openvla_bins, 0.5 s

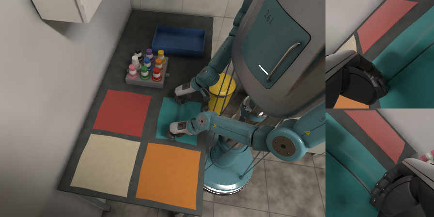R 95 -34 1055, 0 53 85, -99 -11 8, 0, tips 17 40 122, 21 54 124, 4 52 124. L 68 125 953, 1 54 84, 99 11 -8, 3, tips 15 -45 122, 20 -60 125, 4 -66 123. Base. Camera 885, 0 -54 -84

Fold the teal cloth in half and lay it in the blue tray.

128 120 117 128 128 128 0 128 128 128 128 126 127 128 128 128 127 121 118 128 128 128 0 128 128 128 128 128 128 128 128 128 128 128 128
